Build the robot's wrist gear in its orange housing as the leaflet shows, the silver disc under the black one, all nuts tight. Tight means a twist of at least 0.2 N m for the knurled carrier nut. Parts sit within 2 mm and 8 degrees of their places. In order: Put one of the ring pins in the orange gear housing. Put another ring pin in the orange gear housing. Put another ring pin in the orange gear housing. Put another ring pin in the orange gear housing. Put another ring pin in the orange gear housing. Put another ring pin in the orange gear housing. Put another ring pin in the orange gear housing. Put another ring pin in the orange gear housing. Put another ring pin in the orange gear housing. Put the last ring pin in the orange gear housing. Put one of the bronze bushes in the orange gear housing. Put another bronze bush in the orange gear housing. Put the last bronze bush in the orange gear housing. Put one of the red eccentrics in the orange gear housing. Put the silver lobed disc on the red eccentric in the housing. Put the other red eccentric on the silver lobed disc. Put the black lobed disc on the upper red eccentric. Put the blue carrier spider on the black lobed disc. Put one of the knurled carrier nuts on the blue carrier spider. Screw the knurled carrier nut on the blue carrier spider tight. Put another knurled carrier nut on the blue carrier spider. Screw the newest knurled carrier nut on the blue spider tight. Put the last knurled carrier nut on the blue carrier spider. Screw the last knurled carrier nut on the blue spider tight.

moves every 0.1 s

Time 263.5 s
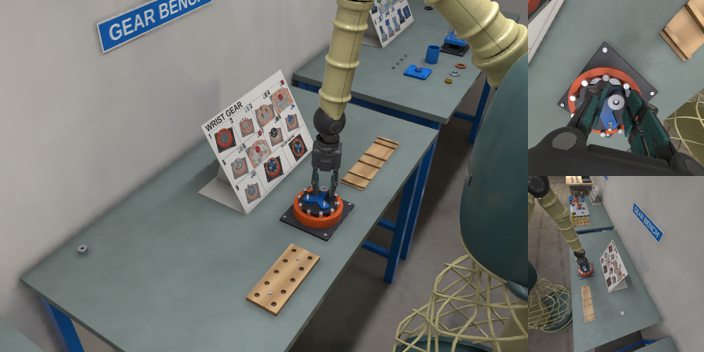C538 R547738533501600500599499489035e569562537

R500500500500473499500
R501500500500473499500
R501500500500473500500
R500500500500472500500
R500500500500473500500
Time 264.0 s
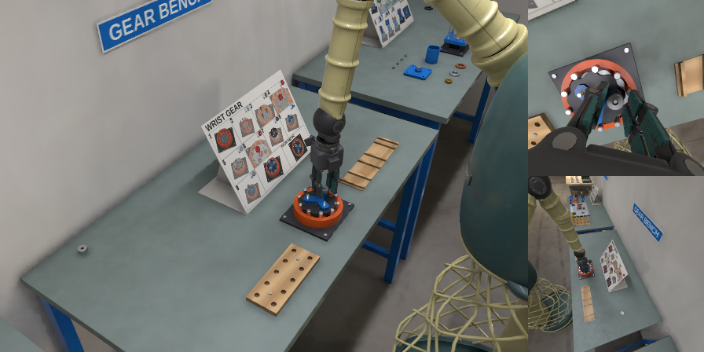C538 R547738533502600501591498541035e570563540

R500500499499473500500
R500499499499473500500
R500499500500473500500
R501500500500473500500
R500500499500472500500
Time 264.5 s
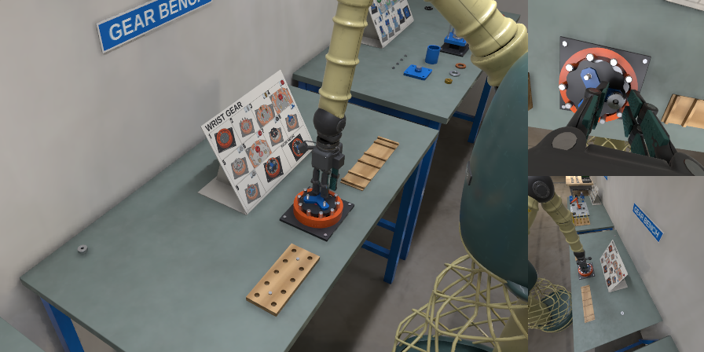C538 R547738533501600501559499581035e570563546

R500500500500473500500
R500500500500473500500
R500500499500473500500
R500500499500476500500
R500500500500487500500
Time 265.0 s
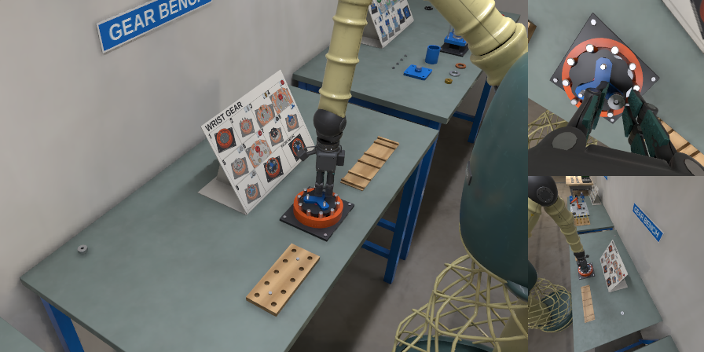C538 R547738532501600501515499599035e571565552

hold
hold
hold
R500499500500500500500
hold
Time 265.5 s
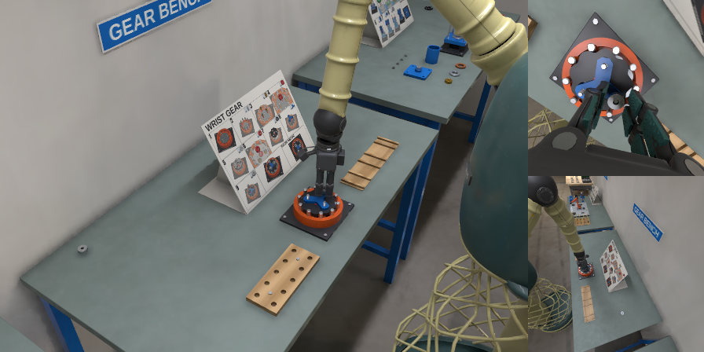C538 R547738533501600501514499599035e572565553

R500500500
hold
hold
hold
R500500500500500500465
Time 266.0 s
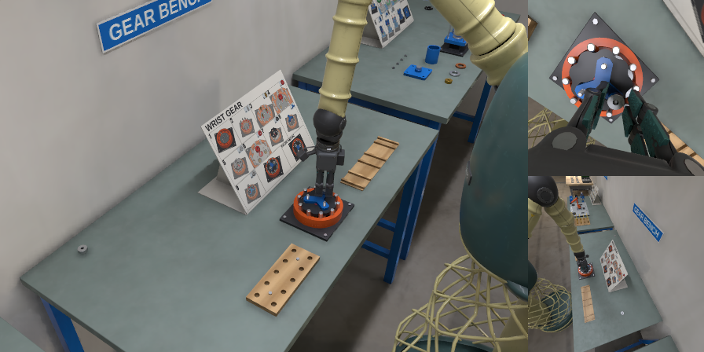C538 R547738533501600501514499599035e572565553

hold
hold
hold
hold
hold
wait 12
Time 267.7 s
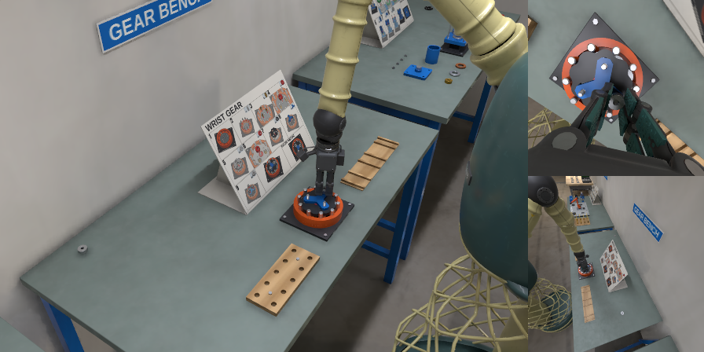C538 R547738533501600501514499599022e571565553

hold
hold
R500499499500505500500
R500500499500520500500
R500500499500533500500
R500500499500537500500
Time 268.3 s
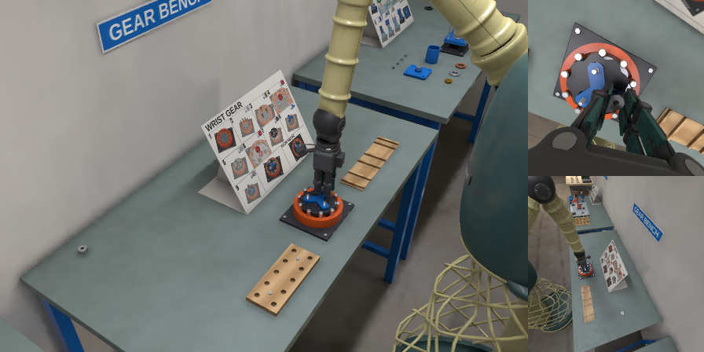C538 R547738533501600501547499588022e571564548

R500499500500537500500
R500499500500536500500
R500499500501535500500
R500499500501534500500
R500499499501533500500
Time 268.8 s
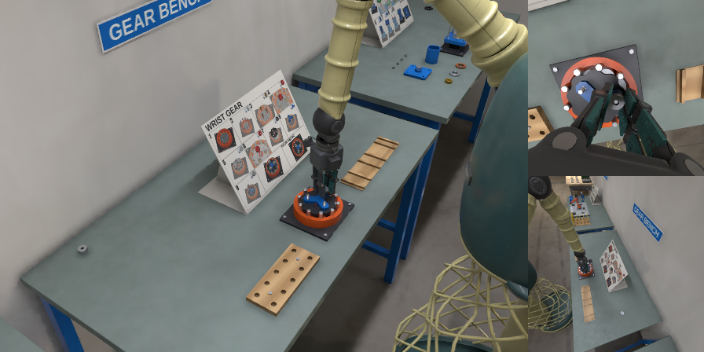C538 R547738533502600500592498540022e570563540

R500499499501533500500
R500499499500534500500
R501499499500533500500
R501499500501532500500
R501499499500532500500
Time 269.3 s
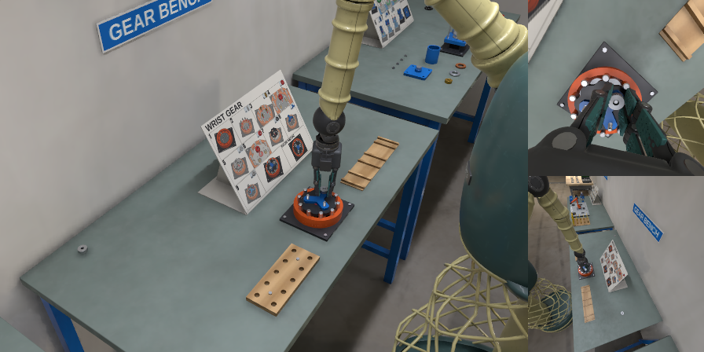C538 R547738533501600500597499478022e569562535

R500499499500533500500
R500499499500533500500
R500499499500532500500
R500499499501532500500
R501499500500532500500
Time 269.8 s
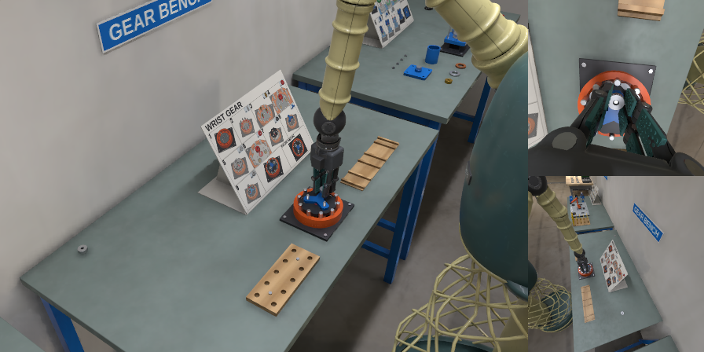C538 R547738533501600499566499425022e568562530

R501499500500533500500
R501499500500533500500
R500499499500532500500
R500499499500533500500
R500499499500534500500
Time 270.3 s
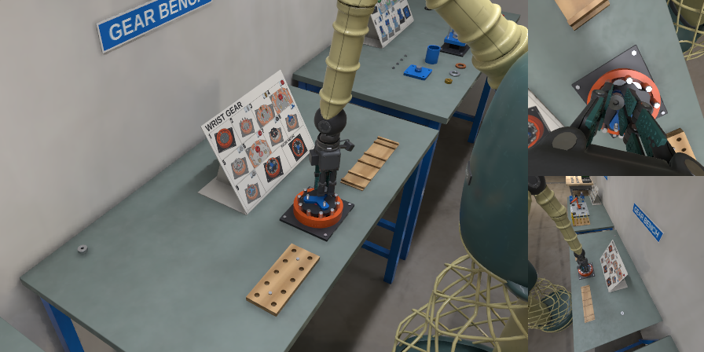C538 R547738533500600499509499400022e568562527

R500499499500534499500
R500499500500534500500
R500499500501534500500
R500499500501534500500
R500499499500525500500
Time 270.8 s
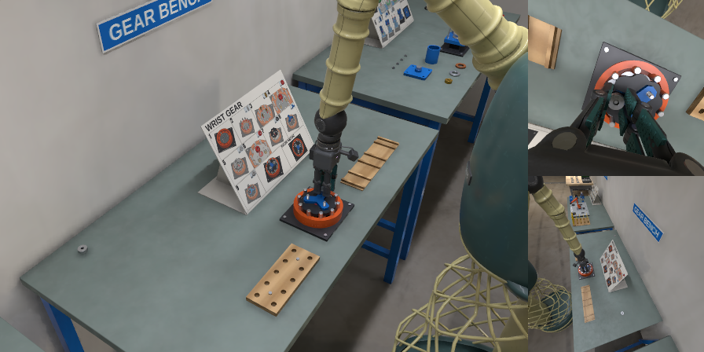C538 R547738533500600499448499415022e568563521

R500499499500511500500
hold
hold
R500500499500500500515
R500500499500500500513
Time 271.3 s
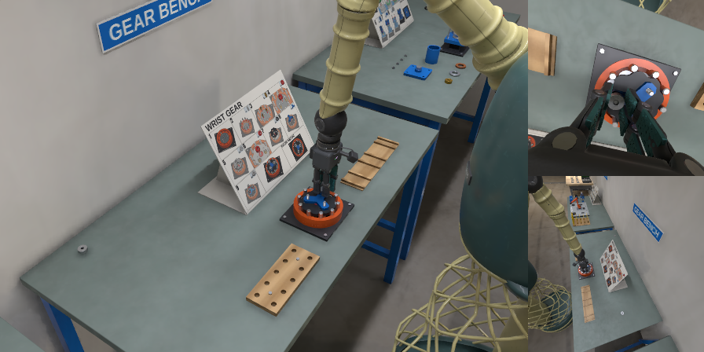C538 R547738533500600499443499418030e567563520

hold
hold
hold
hold
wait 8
R500499500500497500500
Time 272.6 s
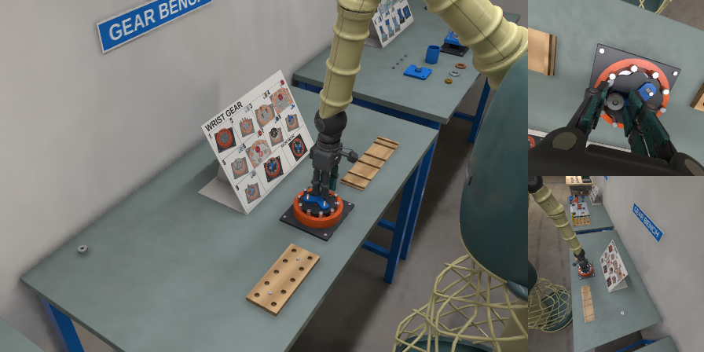C538 R547738533500600499443499418035e567563520

R500499500500486500500
R500500500500475500500
R500500500500470500500
R500500500500469500500
R500500500500470500500
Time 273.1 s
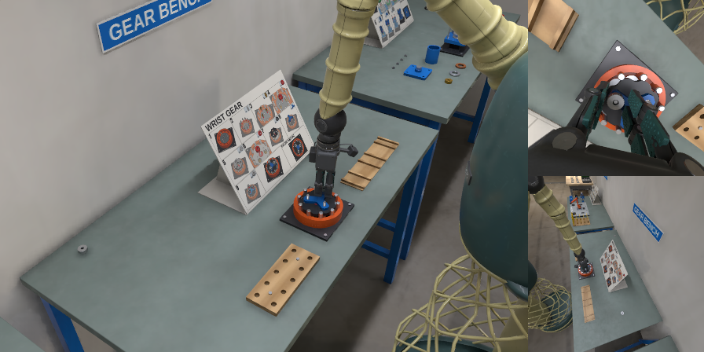C538 R547738533500600499483499401035e568562523

R500500500500470500500
R500500500500469500500
R500500500500470500500
R500500500500470500500
R501499500500470500500
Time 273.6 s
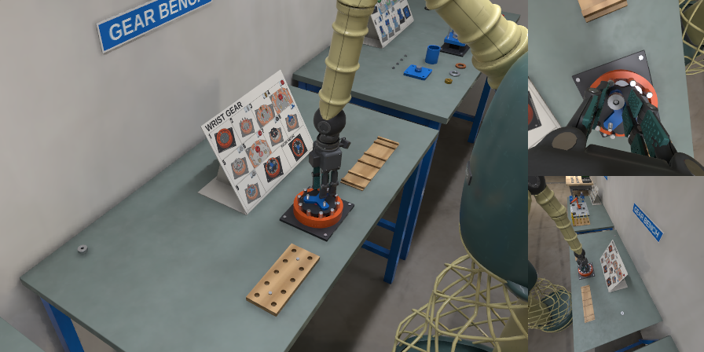C538 R547738533501600499540499408035e568562527

R501499500500469500500
R500500500499469500500
R500500500499470500500
R500500500500471500500
R500500499500470500500
